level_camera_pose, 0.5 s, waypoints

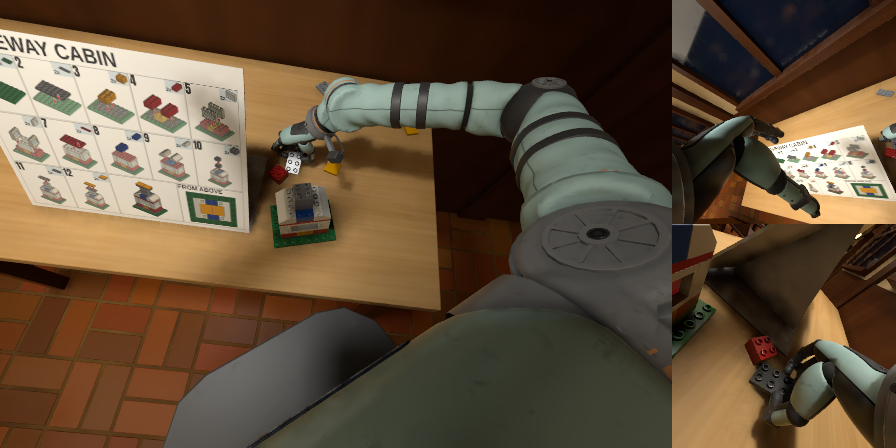R -37 553 408, 0 100 0, -98 0 21, 16, tips 14 18 90, 15 57 91, 5 37 56. L -186 91 247, 0 100 0, 49 0 -87, 81, tips 13 10 103, 18 -89 104, 3 -90 105. Base. Head -30 55. Camera 1269, 10 91 41, 99 -11 0
R491638352500600500402500521016t500500500i500500500m500500500 L454523312500600500549500413081t500500500i500500500m500500500 B500500500 E500500

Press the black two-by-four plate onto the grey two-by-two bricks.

R493639360500600500402500521014t500501499i500497499 B500501500 E501500
